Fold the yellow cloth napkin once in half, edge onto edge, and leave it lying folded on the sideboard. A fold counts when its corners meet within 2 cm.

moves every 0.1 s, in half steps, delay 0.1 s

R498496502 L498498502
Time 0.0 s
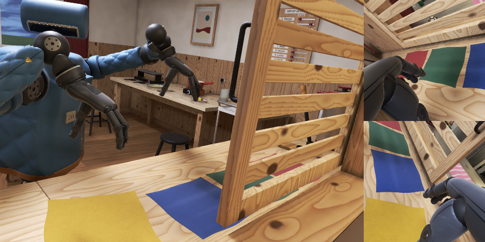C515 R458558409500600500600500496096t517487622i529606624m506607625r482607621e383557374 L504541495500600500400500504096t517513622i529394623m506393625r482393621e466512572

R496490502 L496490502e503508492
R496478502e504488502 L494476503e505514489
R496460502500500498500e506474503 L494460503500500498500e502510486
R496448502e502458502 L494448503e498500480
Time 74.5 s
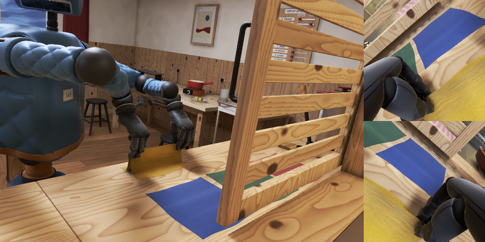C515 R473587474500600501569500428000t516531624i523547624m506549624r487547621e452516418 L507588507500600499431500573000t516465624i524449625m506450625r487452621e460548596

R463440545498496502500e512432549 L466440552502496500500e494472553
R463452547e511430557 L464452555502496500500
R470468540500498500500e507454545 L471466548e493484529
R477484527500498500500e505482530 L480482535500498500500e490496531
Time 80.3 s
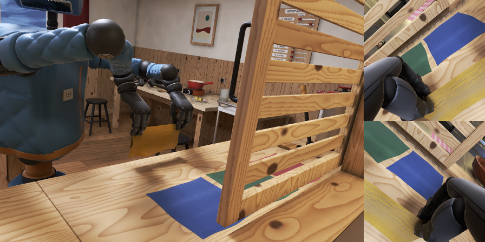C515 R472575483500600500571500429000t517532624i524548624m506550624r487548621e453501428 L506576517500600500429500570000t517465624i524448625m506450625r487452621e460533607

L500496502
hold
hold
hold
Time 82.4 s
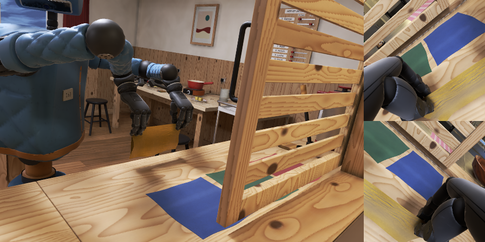C515 R472575483500600500571500429000t517532624i524548624m506550624r487548621e453501428 L506575517500600500429500570000t517465624i524448625m506450625r487452621e460533607

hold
R473508529 L476506533
R450518558 L453514562
R445526567 L448524571
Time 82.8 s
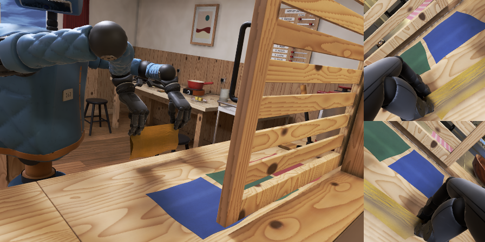C515 R468577489500600500571500429000t517532624i524548624m506550624r487548621e456503435 L501577523500600500429500570000t517465624i524448625m506450625r487452621e457534614

R452532556 L457530559
R464538538 L469538542
R476542523 L479540527
R491540507504500504500e505522507 L491536511504500504500
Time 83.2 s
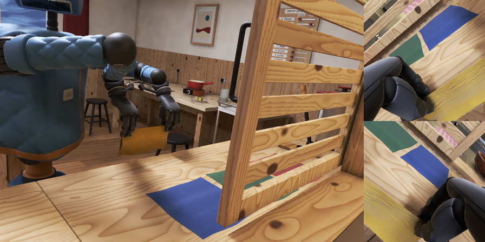C515 R461583498500600500571499429000t517532624i524548624m506550624r487548621e458507445 L495584532500600499429501570000t517465624i524448625m506450625r487452621e452538622

R503532492507500507500 L505530495507500505500
R521522469509500509500 L523520473509500507500
R534514450509498509500 L537510453509500509500
R545510434511498511500 L549504438511500509500
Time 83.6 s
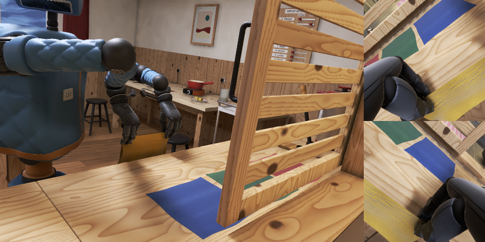C515 R463589495496600504571506429000t517532624i524548624m506550624r487548621e459511443 L497590529495600504429494570000t517465624i524448625m506450625r487452621e453540619

R550510430511500511500 L555506433511500509500e543490402
R552514427 L554512431e533494404
R554520427 L555518433
R552526429 L553524435
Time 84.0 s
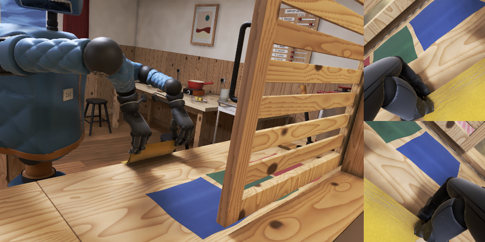C515 R474592481490599510570514430000t517532624i524548624m506550624r487548621e454511424 L509593514490599510430486570000t517465624i524448625m506450625r487452621e461539599

R550530430e479512454 L551528436
R548532432 L551528438
R547532438 L548528444
R538528447 L541524453
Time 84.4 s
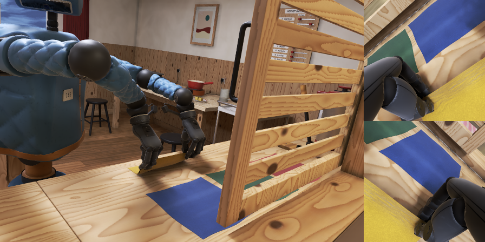C515 R486599466490599510570514430000t517532624i524548624m506550624r487548621e449514413 L520599500489599510430486570000t517465624i524448625m506450625r487452621e463541579

R531522458 L532522464
R521516469 L522514477
R514510480 L513508488
R507504489 L508502497
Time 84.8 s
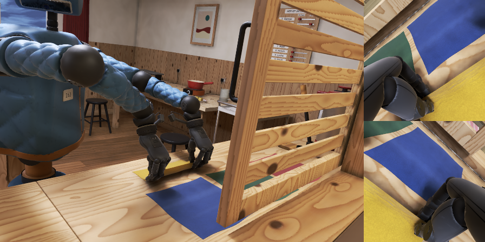C515 R492603458490599510570514430000t517532624i524548624m506550624r487548621e446517409 L526604492490599510430486570000t517465624i524448625m506450625r487452621e461542560

hold
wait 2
Rt501512497i500496499m500501500r500505501 L498496504t501487496i500506498m500499500r500495502
R498498496t500490503i502521505m500523505r498523505 L498494504t500511502i502482503m500477504r498475505
R500494496t500467502i504545503m500546503r496544503 L498490504t500538501i504457502m500453503r496454503
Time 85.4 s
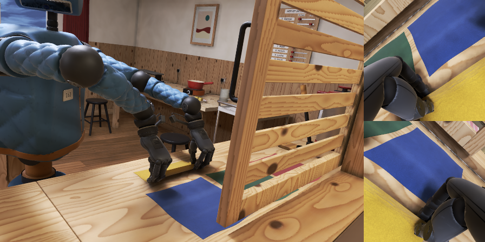C515 R493604458490599510570514430001t517532624i524548624m506552625r487551622e446517408 L527604491490599509430486570000t517464624i524447625m506447625r487448623e460542558

R500486498t501458499i505549500m500547499r495551497 L498484502t500546499i504453499m500454499r496455499
R498474502t500466496e498484498 L494472501t500536496i503467496
R495464507i502521495m500516496e498476500 L491462505i502484496m500485496r499487497
R482468518496500496500t500493498 L480466520498500496500t500507498r499492497
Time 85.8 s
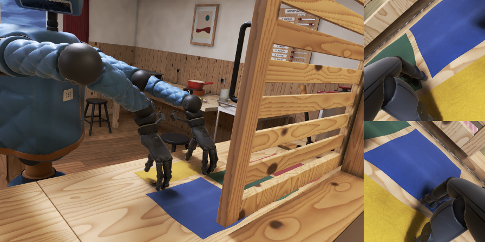C515 R493600457490599510570514430091t517491623i528595627m506602626r482604622e445514408 L527600491490599510430486570094t517509623i529399625m506398626r483400624e462540560

R469476530493500495500 L467476532495500495500
R462490539493500493500 L460492541493500495500m500499500e508506590
R458508541493500493500 L458508541491500493500
R462524537493500495500 L462524535493500495500
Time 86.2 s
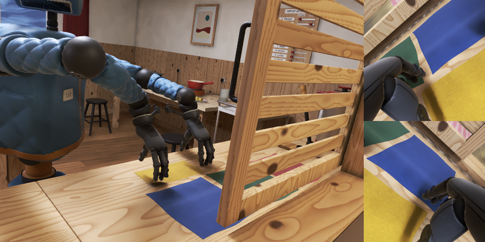C515 R486597464495600506571508430096t517487622i529603624m506607624r482607621e449513413 L521597498495600506429492570096t517513622i529394624m506393625r482394621e464541580

R478534521496500496500 L476534519496500496500
R496534502498500496500 L494532503
R509526489e502512504 L507524489
R514514484 L512516484
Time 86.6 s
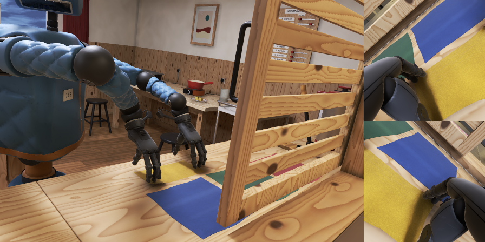C515 R483604467497600503571504430096t517487622i529603624m506607624r482607621e451518416 L518604501497600503429496570096t517513622i529394624m506393625r482393621e462545583

R509506491 L507506489
R502496496 L502496498500500500500
R498480500 L498482502
R495454505500500500500 L495456507498500500500
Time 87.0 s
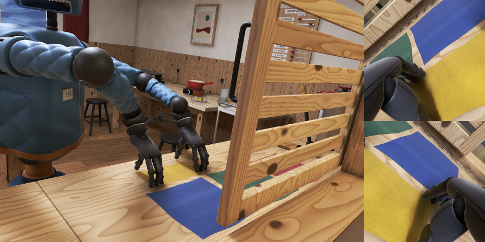C515 R485605465498600502571503430096t517487622i529603624m506607624r482607621e450517416 L520605499497600503429496570096t517513622i529394624m506393625r482393621e462545581

R485422514498500498500e496456500 L484422514498500498500
R475404525498500496500e497444510 L473402523498500496500
R464402536496500496500 L464400534498500496500
R464422534 L464420534498500498500
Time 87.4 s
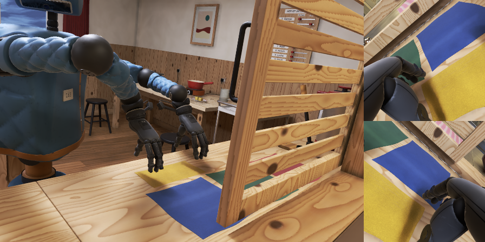C515 R482588468500600501571501429096t517487622i529603624m506607624r482607621e449506417 L516588503500600501429499570096t517513622i529394624m506393625r482393621e463538591

R478460519 L478460521
R495488505
hold
hold
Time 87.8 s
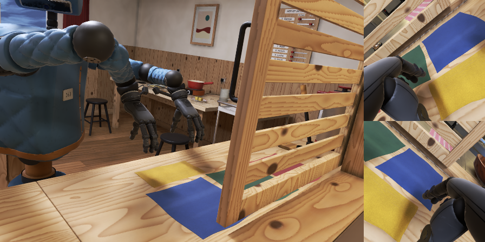C515 R478580472500600500571500429096t517487622i529603624m506607624r482607621e450504418 L512580506500600500429500570096t517513622i529394624m506393625r482393621e463536595

hold
hold
hold
hold
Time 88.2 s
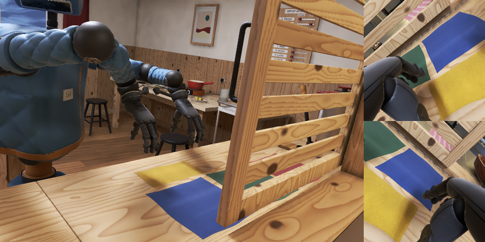C515 R478580472500600500571500429096t517487622i529603624m506607624r482607621e450504418 L512581506500600500429500570096t517513622i529394624m506393625r482393621e463536595

hold
hold
hold
hold
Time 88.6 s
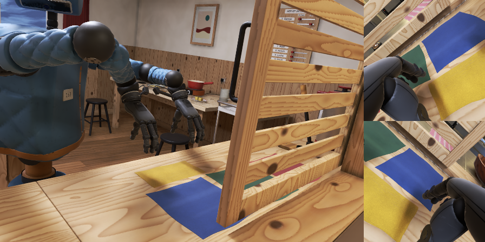C515 R478580472500600500571500429096t517487622i529603624m506607624r482607621e450504418 L512581506500600500429500570096t517513622i529394624m506393625r482393621e463536595

hold
hold
hold
hold
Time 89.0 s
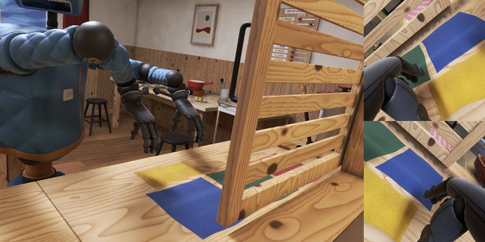C515 R478580472500600500571500429096t517487622i529603624m506607624r482607621e450504418 L512581506500600500429500570096t517513622i529394624m506393625r482393621e463536595

done
